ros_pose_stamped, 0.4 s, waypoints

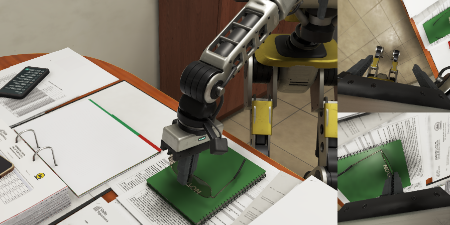R 565 -365 795, 8 -11 -99, 65 -75 14, 4. L 339 -40 1054, 0 0 -100, 0 -100 0, 110. Camera 1124 -361 1337, -82 -5 -57, -7 100 0
right_pose: {position: {x: 0.5651, y: -0.3652, z: 0.7953}, orientation: {x: 0.935, y: 0.349, z: 0.020, w: 0.067}}
right_gripper: {position: 0.0035}
left_pose: {position: {x: 0.3391, y: -0.0403, z: 1.0544}, orientation: {x: 1.000, y: 0.000, z: 0.000, w: 0.000}}
left_gripper: {position: 0.1100}

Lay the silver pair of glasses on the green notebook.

right_pose: {position: {x: 0.5667, y: -0.3634, z: 0.7904}, orientation: {x: 0.935, y: 0.349, z: 0.020, w: 0.067}}
right_gripper: {position: 0.0051}
